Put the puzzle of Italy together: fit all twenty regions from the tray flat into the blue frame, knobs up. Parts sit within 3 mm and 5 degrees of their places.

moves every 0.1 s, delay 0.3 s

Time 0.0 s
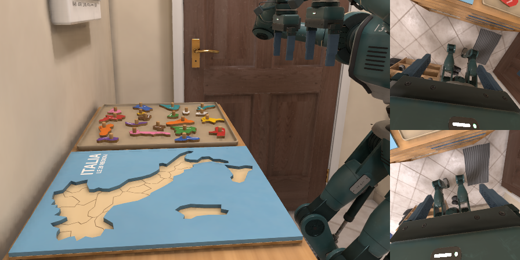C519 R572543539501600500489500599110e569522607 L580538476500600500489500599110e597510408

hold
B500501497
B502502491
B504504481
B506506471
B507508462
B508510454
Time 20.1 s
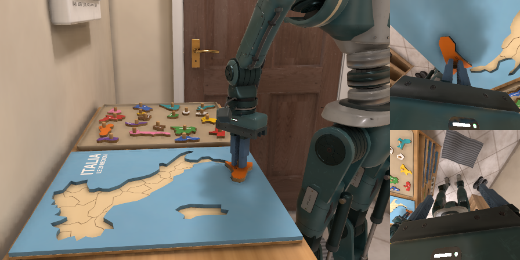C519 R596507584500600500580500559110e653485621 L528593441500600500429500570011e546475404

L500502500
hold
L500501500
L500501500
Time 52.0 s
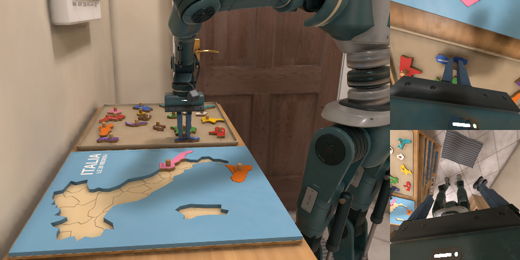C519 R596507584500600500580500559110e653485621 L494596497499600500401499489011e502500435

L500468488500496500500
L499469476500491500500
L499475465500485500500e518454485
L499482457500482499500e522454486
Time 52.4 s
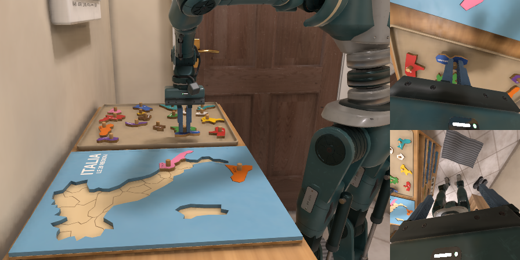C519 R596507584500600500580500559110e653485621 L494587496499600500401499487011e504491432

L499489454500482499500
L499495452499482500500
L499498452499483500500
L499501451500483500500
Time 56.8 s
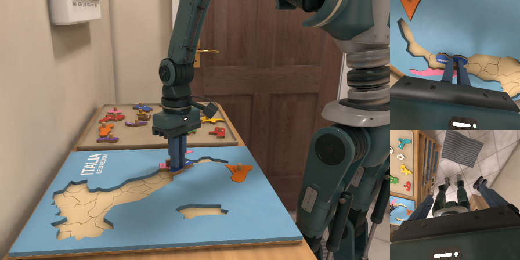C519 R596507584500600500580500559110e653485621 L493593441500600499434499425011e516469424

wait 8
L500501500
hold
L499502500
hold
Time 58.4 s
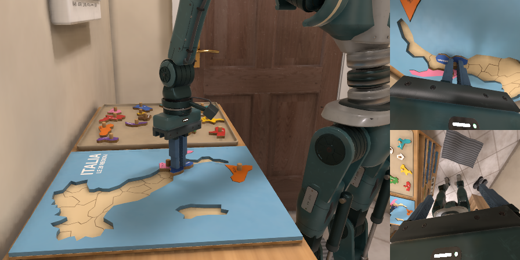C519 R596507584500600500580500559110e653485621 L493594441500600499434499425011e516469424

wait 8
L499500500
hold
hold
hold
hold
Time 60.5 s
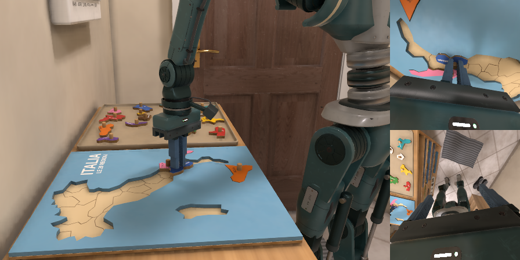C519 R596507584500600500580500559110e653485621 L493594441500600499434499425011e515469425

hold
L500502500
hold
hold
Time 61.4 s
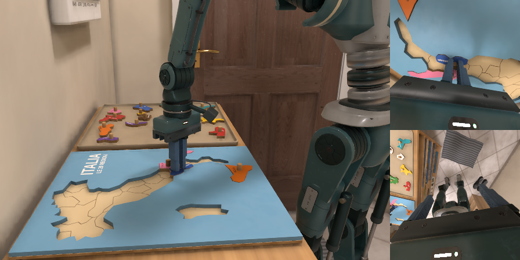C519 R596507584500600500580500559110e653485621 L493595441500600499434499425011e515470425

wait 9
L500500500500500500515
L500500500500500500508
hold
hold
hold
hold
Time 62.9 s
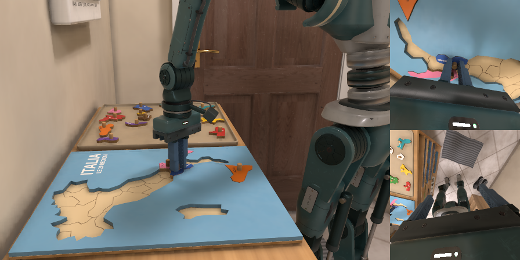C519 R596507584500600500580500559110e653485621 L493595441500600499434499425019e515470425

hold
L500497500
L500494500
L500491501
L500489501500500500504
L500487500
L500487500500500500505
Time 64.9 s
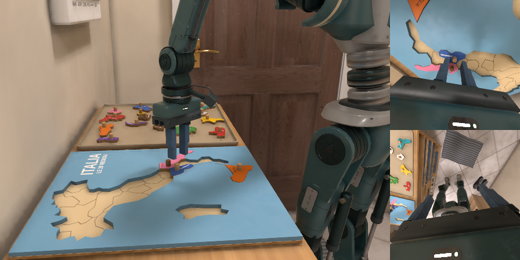C519 R596507584500600500580500559110e653485621 L493587441500600499434499425028e519464424

L511482524500499500500
L514487534500496500500
L516493540500494500500e495498506
L517498542501494500500e492507503
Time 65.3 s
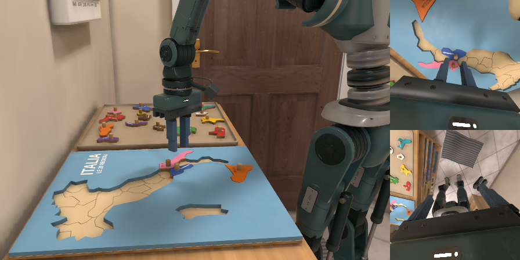C519 R596507584500600500580500559110e653485621 L494581445500600499434499425028e522458425

L517500542501494500500e490513501
L518501543500494500500
L519502544500494500500
L519503545501493500500
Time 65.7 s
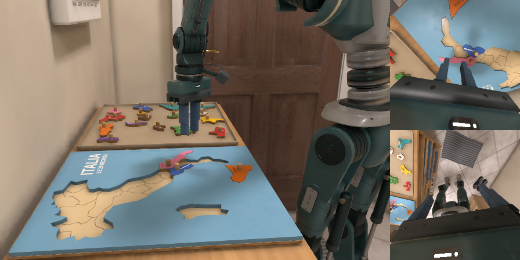C519 R596507584500600500580500559110e653485621 L501578461499600499440499420028e519460427

L519504544501493500500
L518505543500494500500
L518505544500494500500
L519506544500493500500
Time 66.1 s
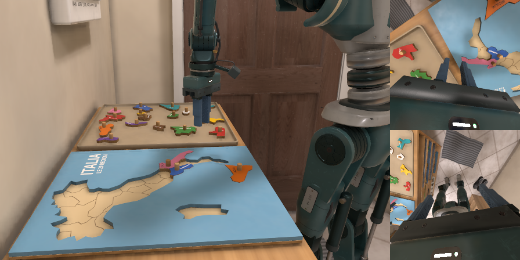C519 R596507584500600500580500559110e653485621 L508579478499600499446499416028e513469427

L518508541501494500500
L517509539501495500500
L514509536500496500500
L511510528
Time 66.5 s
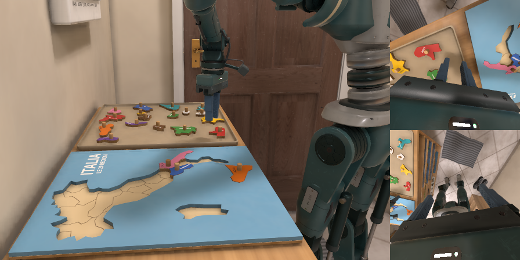C519 R596507584500600500580500559110e653485621 L516581498499600499455499410028e503496433

L507510519500499500500
L503509509
L502507503
L501505500
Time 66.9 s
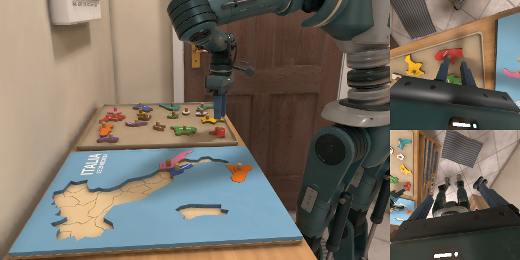C519 R596507584500600500580500559110e653485621 L522586512499600499460499409028e501514442

L500504500
hold
hold
hold
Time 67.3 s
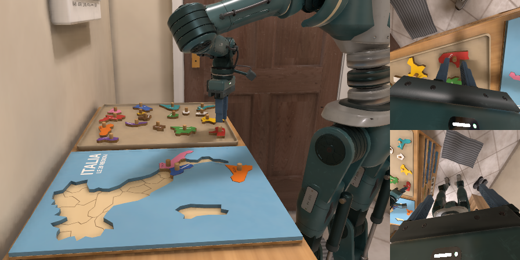C519 R596507584500600500580500559110e653485621 L522588513499600500460499408028e501516443

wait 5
L500501500
L500502500
L501503500
L501504500
L500505500
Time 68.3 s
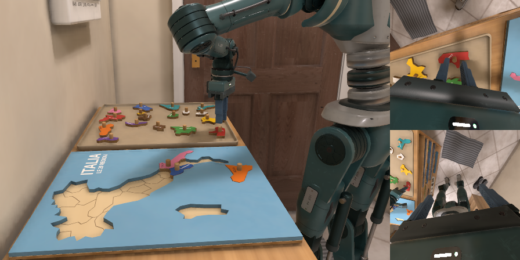C519 R596507584500600500580500559110e653485621 L522589513499600500460499408028e501516443

L500505500
L500506500
L500506500
L500506499500500499500
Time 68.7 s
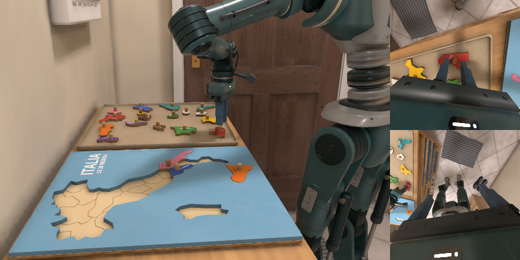C519 R596507584500600500580500559110e653485621 L522591513499600500460499408028e501517444

L500505499
L500505500
L500506501
L500506501
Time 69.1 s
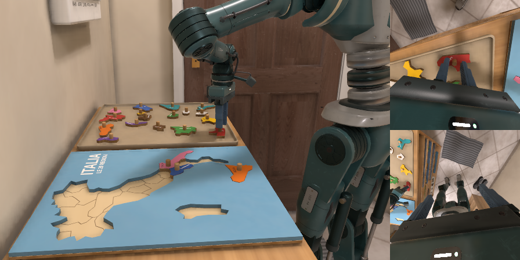C519 R596507584500600500580500559110e653485621 L522593513500600500460500408028e501518444

L500505500
L500504500
L500503500
L500502500
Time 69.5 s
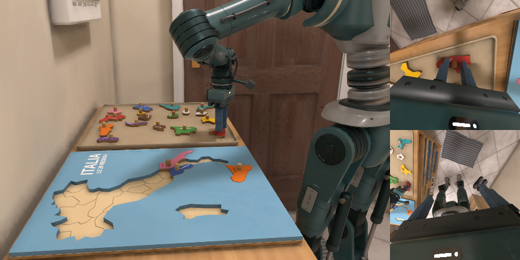C519 R596507584500600500580500559110e653485621 L522595513500600500460500408028e502519444

hold
hold
hold
L500500500500500500473
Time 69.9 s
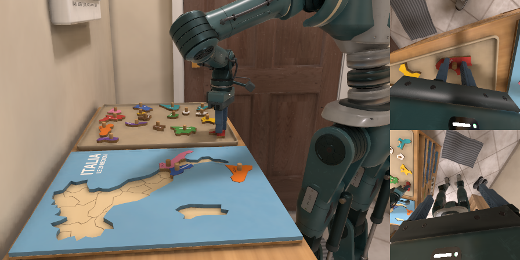C519 R596507584500600500580500559110e653485621 L522597513500600500460500408028e502520444

hold
hold
hold
hold
hold
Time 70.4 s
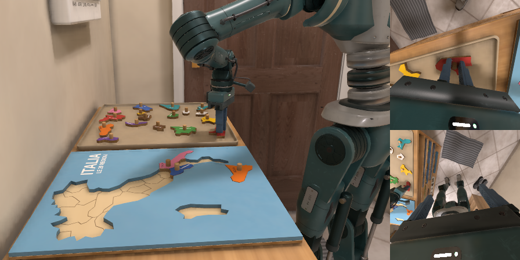C519 R596507584500600500580500559110e653485621 L522597513500600500460500408012e502520444

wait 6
L500492500
L500482498
L498474494
L494471488
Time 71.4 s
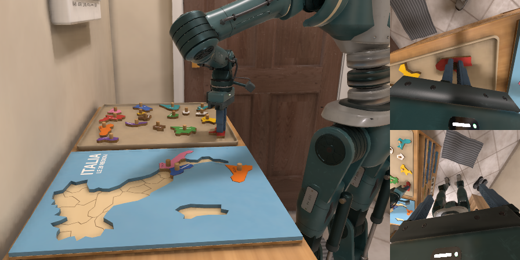C519 R596507584500600500580500559110e653485621 L522595513500600500460500408011e502519444

L489472477500502500500
L485477467500505500500
L484483461500507500500
L484488458500508500500
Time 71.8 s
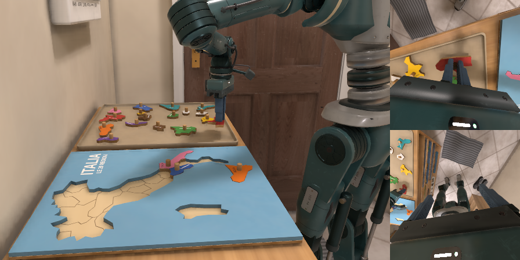C519 R596507584500600500580500559110e653485621 L520584508500600500459500409011e501507438

L483491457500509500500e521440482
L481493456500509500500
L480495457500509500500
L480496457499509500500
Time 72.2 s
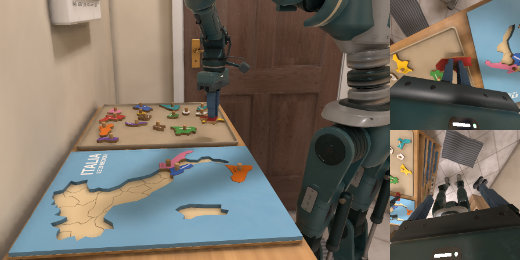C519 R596507584500600500580500559110e653485621 L513578490500600500449500414011e508480429

L481498458499510500500
L480499458500510500500
L480500458500509500500
L480500458499509500500
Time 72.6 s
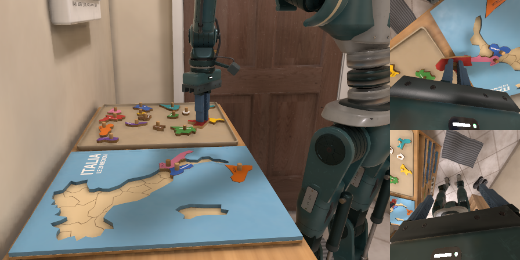C519 R596507584500600500580500559110e653485621 L505577472500600500438500422011e517463427

L481501458499510500500
L481502460500510500500
L481504459500510500500
L481505458500509500500
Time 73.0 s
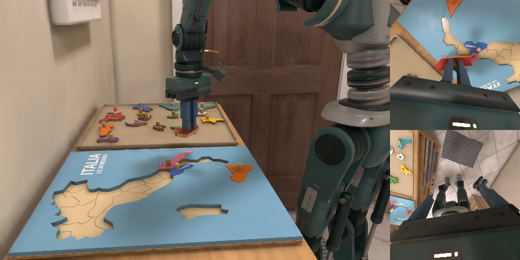C519 R596507584500600500580500559110e653485621 L497577455500600500428500431011e521457426

L482507458500509500500
L483510459499508500500
L484514463499505500500
L486516470
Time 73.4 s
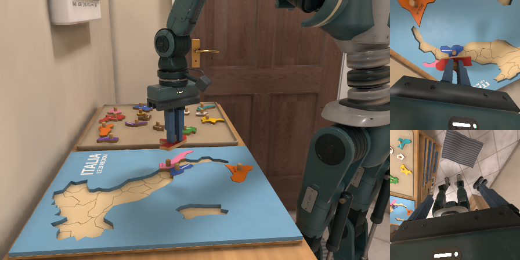C519 R596507584500600499580500559110e653485621 L489579437500600500420500441011e525460421

L491518481e496519494
L496517492
L499513497
L500509499
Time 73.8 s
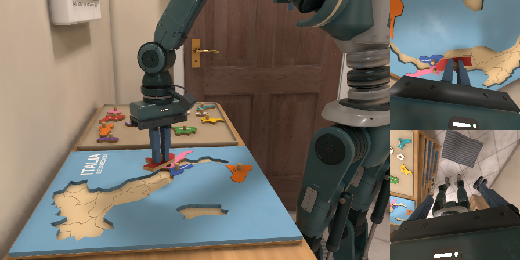C519 R596507584500600500580500559110e653485621 L484586424500600500417500444011e524468418

L500506499
L500504500
L500503500
L500503500
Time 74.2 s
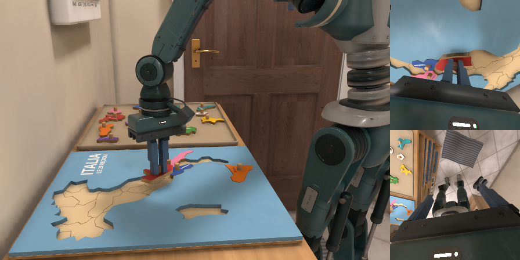C519 R596507584500600500580500559110e653485621 L483590423500600499417500444011e522471418

hold
hold
L500500500500501500500
hold
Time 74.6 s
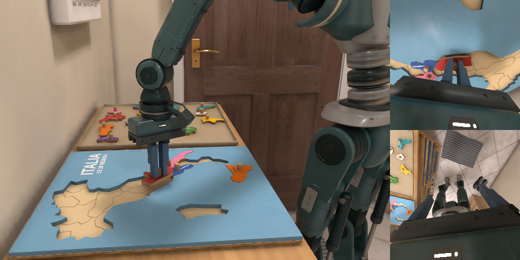C519 R596507584500600500580500559110e653485621 L483591423500600499417500444011e521472418

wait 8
L500501500
L500502499
L500503499
L500503500
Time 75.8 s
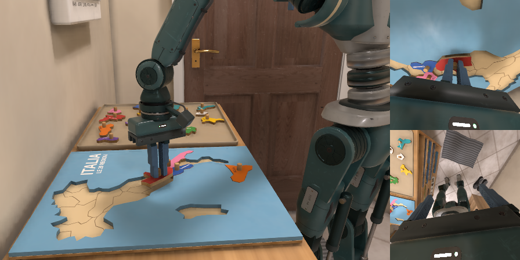C519 R596507584500600500580500559110e653485621 L483591423500600499417500445011e521472418

L500503500
L500502499500499500500
hold
L500501500
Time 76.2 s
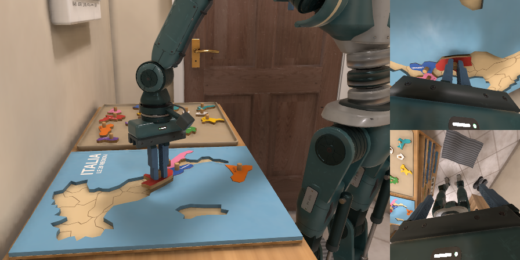C519 R596507584500600500580500559110e653485621 L483593423500600499417500445011e521473418

hold
hold
hold
hold
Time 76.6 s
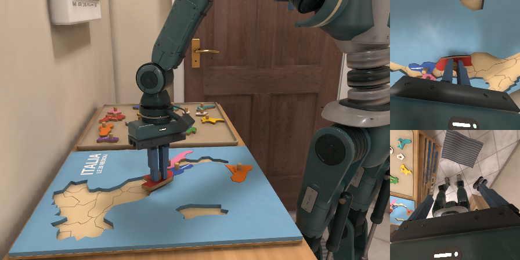C519 R596507584500600500580500559110e653485621 L483593423500600499417500444011e521473418

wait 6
L500501500
hold
L499501501
L499501500
L500501500
L500501500
L500502500
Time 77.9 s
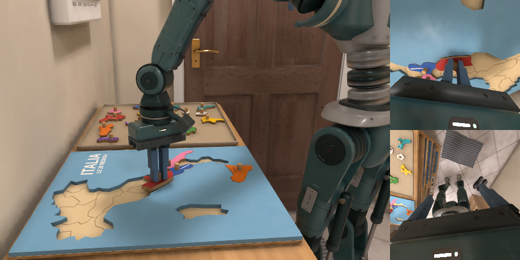C519 R596507584500600500580500559110e653485621 L483593423500600499417500444011e520474418

L500502500
hold
L500501500
L500502500
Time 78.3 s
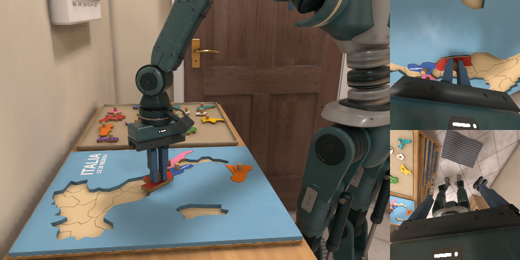C519 R596507584500600500580500559110e653485621 L483594423500600499417500444011e520474418

L500502500
L500502500
L500502500
L500502500
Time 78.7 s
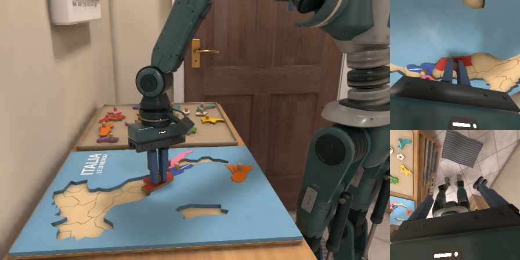C519 R596507584500600500580500559110e653485621 L483595423500600499417500444011e520474419

hold
L500501500
hold
L500501500
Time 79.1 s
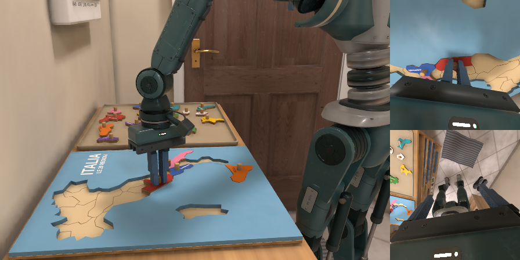C519 R596507584500600500580500559110e653485621 L483596423500600499417500444011e519475419

L500501500
L500500500
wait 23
L501500500
hold
hold
hold
